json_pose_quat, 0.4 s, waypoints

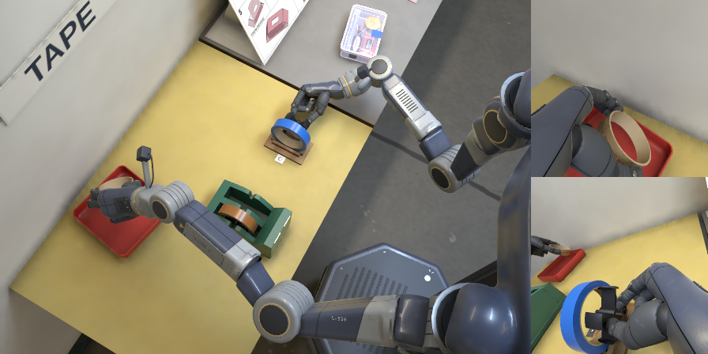R 490 -212 860, 10 90 -42, 99 -10 3, 2, tips 15 35 124, 15 60 125, 7 45 62, -10 43 55, -22 42 51. L 796 146 888, 38 -43 -82, -74 -67 0, 74, tips 15 -3 125, 23 -92 126, 6 -92 125, -10 -43 56, -22 -42 51. Base. Camera 357 449 2042, 11 -38 -92, -91 -41 5
{"right": {"position": [0.490, -0.212, 0.860], "rotation": [0.352, -0.621, -0.570, -0.406], "gripper": 0.002, "thumb": [0.015, 0.035, 0.124], "index": [0.015, 0.060, 0.125], "middle": [0.007, 0.045, 0.062], "ring": [-0.010, 0.043, 0.055], "little": [-0.022, 0.042, 0.051]}, "left": {"position": [0.796, 0.146, 0.888], "rotation": [0.123, 0.873, -0.385, 0.273], "gripper": 0.074, "thumb": [0.015, -0.003, 0.125], "index": [0.023, -0.092, 0.126], "middle": [0.006, -0.092, 0.125], "ring": [-0.010, -0.043, 0.056], "little": [-0.022, -0.042, 0.051]}, "base": [0.000, 0.000, 0.000]}

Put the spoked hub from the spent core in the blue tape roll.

{"right": {"position": [0.492, -0.204, 0.857], "rotation": [0.350, -0.620, -0.575, -0.403], "gripper": 0.000, "thumb": [0.017, 0.053, 0.117], "index": [0.019, 0.041, 0.118], "ring": [-0.010, 0.044, 0.055], "little": [-0.022, 0.042, 0.050]}, "left": {"rotation": [0.123, 0.872, -0.387, 0.274], "gripper": 0.060, "thumb": [0.015, -0.019, 0.125], "index": [0.023, -0.083, 0.126], "middle": [0.006, -0.085, 0.125], "ring": [-0.010, -0.043, 0.055], "little": [-0.021, -0.040, 0.052]}}
